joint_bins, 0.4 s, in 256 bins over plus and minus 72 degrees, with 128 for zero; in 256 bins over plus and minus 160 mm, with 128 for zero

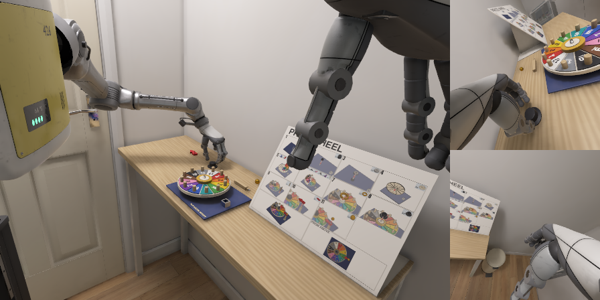R joints 46 83 -12 118 -101 91 -138, 514 -332 438, 0 0 -100, 100 0 0, 104, tips 9 -10 133, 25 112 135, 7 113 135, -11 113 131. L joints -4 60 -3 96 83 -55 -40, 502 542 38, 3 -2 -100, -80 61 -4, 39, tips 14 -23 134, 26 -78 135, 7 -78 136, -11 -43 72. Torso joints 824. Base. Camera 359 -525 519, 17 91 -38, 99 -16 5

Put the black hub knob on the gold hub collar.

128 128 128 128 128 128 128 255 128 128 128 128 128 128 128 128 128 128 128 128 129 126 127 125 127 129 126 55 129 122 128 128 135 129 128 135 128 128 128 128 128 128 128 128
